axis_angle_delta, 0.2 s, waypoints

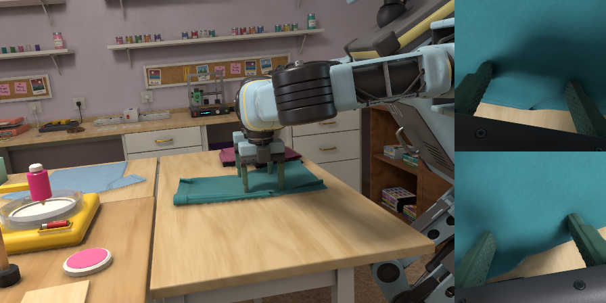R 501 -83 777, 1 -1 -100, 99 16 1, 79. L 475 66 777, 0 0 -100, -99 -17 0, 80. Base. Camera 457 997 1099, 11 -97 -23, -99 -9 -9

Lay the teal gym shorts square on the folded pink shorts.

right position: 0.0 0.0 -0.4; rotation: -0.33 -0.77 0.55 0.1; gripper: 8.0
left position: 0.0 0.0 -0.3; rotation: 0.26 0.97 0.00 0.1
base: 0.0 0.0 0.0
